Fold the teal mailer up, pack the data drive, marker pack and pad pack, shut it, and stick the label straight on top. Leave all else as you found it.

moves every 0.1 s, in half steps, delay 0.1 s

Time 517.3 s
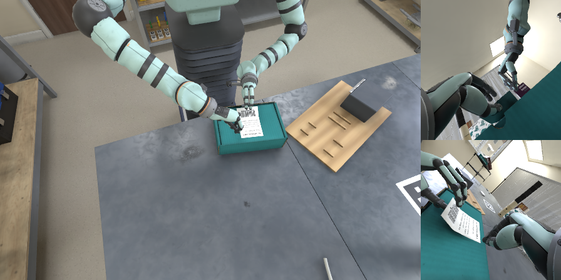C561 R518653346532594490590466471000t511541603i517538604m503542606e427580382 L530655369495536407500593536016t513476605i517447605m503447605e588649466

Rt503510496i499494497m501495497
Rt503506498i500496498m500496498
Rt503505499i500497499
Rt504511496i500493497m500494497
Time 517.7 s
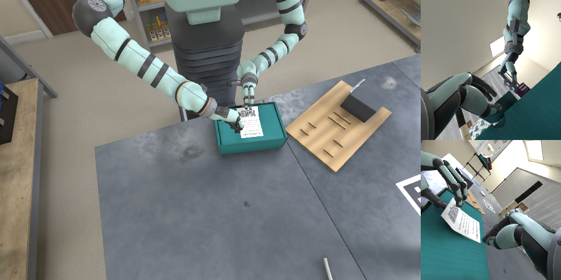C561 R518653346532594490590466471000t511542603i517539604m503543606e427580382 L530655369495536407500593536016t512476605i517447605m503447605e588649466

Rt503508496i499494497m501495497
Rt502500500i499499500m501497499 Lt501500499
Rt501494502i499503501m500499500
Rt503509496i499494497m500494497
Rt503507497i499494498m500495497
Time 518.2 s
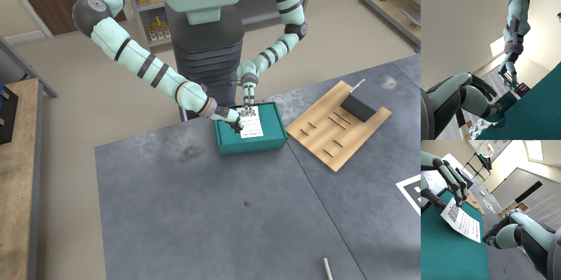C561 R518653346532594490590466471000t511542603i518540605m503543606e427580382 L530655369495536407500593536016t513475604i517447605m503447605e588649466

Rt503506497i499495498
Rt503506497
Rt503506498
Rt504508497i500494498 Lt500500501
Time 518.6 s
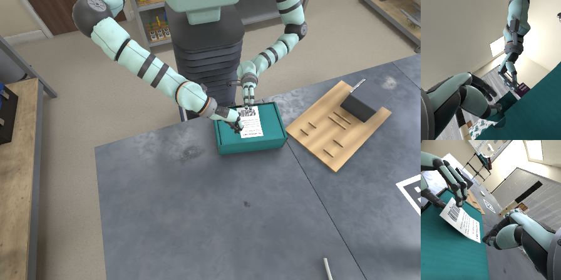C561 R518653346532594490590466471000t510542602i517539604m502542606e427580382 L530655369495536407500593536016t513476604i517447605m503447605e588649466

Rm501495498
Rt503502499i500498499m501497498
Rt502495502i499503501m501499500
Rt502496501
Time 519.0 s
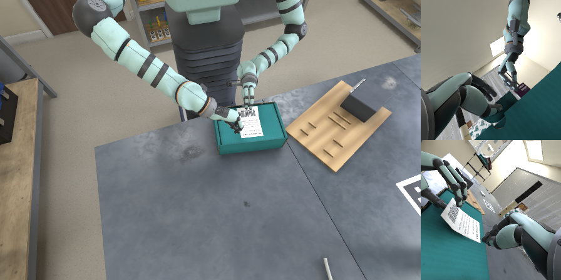C561 R518653346532594490590466471000t511541603i518538604m503542605e427580382 L530655369495536407500593536016t513476605i517447605m503447605e588649466

Rt502500500i499501500m501498499
Rt503505499i500497499m501496498
Rt503508497i499495498m501495497
Rt503507497
Rt502499500i500501500m500498499
Rt503504499i500497499m500496498
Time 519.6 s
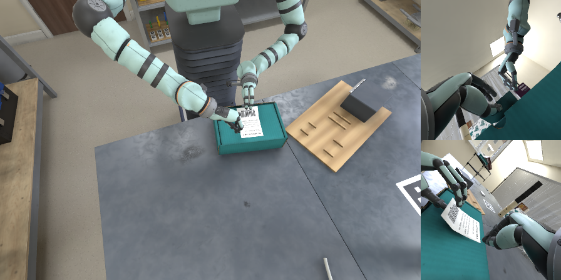C561 R518653346532594490590466471000t511541603i517539604m504543606e427580382 L530655369495536407500593536016t513476605i517447605m503447605e588649466

Rt503508497i500495498m500495497
Rt503508497 Lt501500499
Rt502501500i500499500m500497499
Rt502499501i500501500m500498499
Rt502497501i500502501
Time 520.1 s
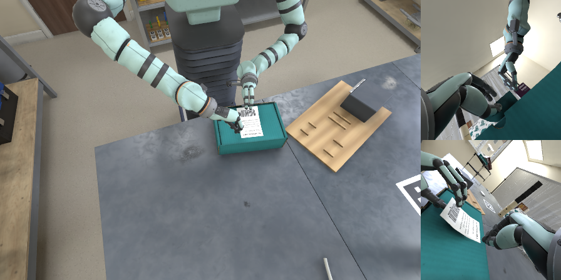C561 R518653346532594490590466471000t511541603i518539604m503543606e427580382 L530655369495536407500593536016t513476604i517447605m503447605e588649466

Rt502496501i500503501m500499499
hold
Rt502501500i499499500m501498499
Rt503506498i499496498m501496498
R503498503t503508497i499494497m501495497 Lt500500501
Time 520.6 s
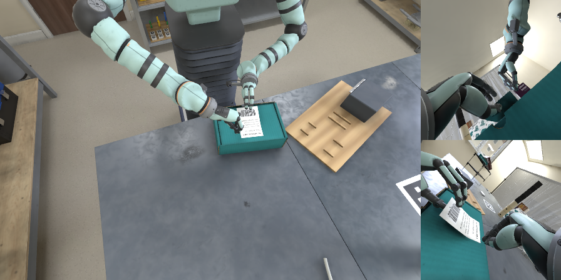C561 R518653346532594490590466471000t511540603i518539605m503543606e427580382 L530655369495536407500593536016t513476604i517447605m503447605e588649466

R511500503t503510496i499493497m500494497
R516500504t504513494i499492496m501493496
R518500505
R521502507t504510496i500493497m501494497
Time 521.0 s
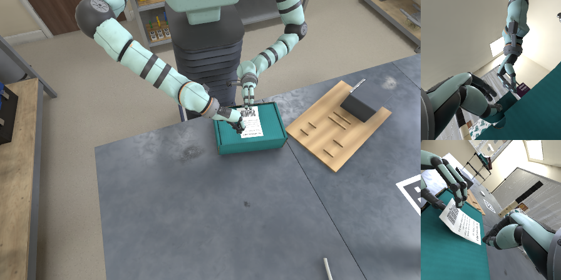C561 R520654346532594490590466471000t510542603i517539604m503543606e429581381 L530655369495536407500593536016t513476605i517447605m503447605e588649466

R520502505t504513494i500491496m500493496
R520502505
R522504506t503509496i499494497m500494497
R522506506t504510496i500493497
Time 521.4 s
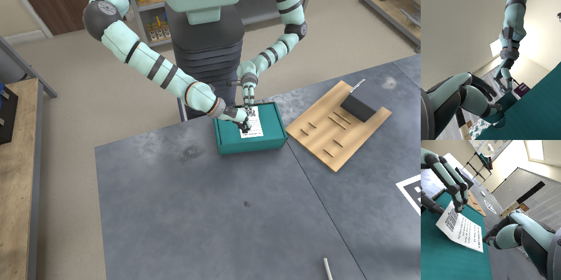C561 R525655347532594490590466471000t510542603i516539604m503543606e433583381 L530655369495536407500593536016t513476605i517447605m503447605e588649466

R524506506
R522506506i500494497
R518506505498502499500t504505498i500496498m501495498
R512508505t503505498i500497499
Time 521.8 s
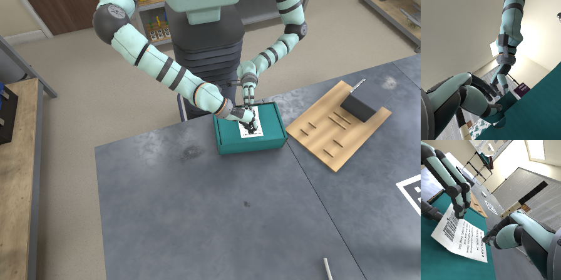C561 R531657348532594490590467471000t510542603i517538604m502543606e438585381 L530655369495536407500593536016t513476605i517447605m503447605e588649466

R505510503500500500500t503508497i499495498m501494497 Lt501500499
R501508502
Rt502496502i500503501m501499499
Rt502495502
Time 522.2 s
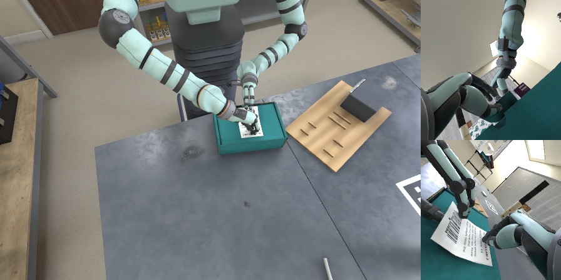C561 R532659348532594490590466471000t511542603i518538604m503543606e439588381 L530655369495536407500593536016t513476604i517447605m503447605e588649466

hold
Rt503506498i499495498m501495498
Rt503507496i499494497m500494497
R499502502t503506497i499495498 Lt500500501
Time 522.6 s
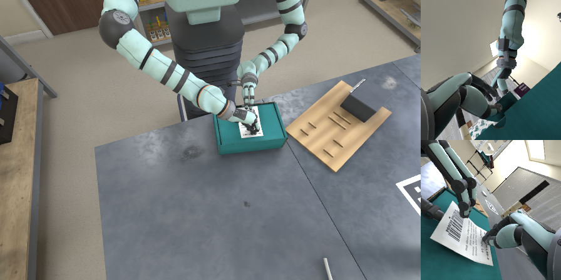C561 R532659348532594490590466471000t511542603i518540605m503543606e439588381 L530655369495535407500593536016t513476604i517447605m503447605e588649466

R499506502
R501508502t504512494i499492496m501493496
R499508502t504511496i499493497m501494497
Rt504512495i498493496
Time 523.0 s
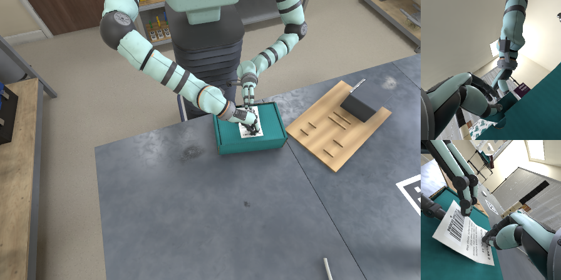C561 R533660348532594489589466471000t511542602i519537604m502542605e439589381 L530655369495535407500594535017t513476605i517447605m503447605e588649466

Rt502502500i498499500m501496499
R498508501t504508497i499494498m502494498
Rt505510496i501493497
Rt504505498i500496498m501495498
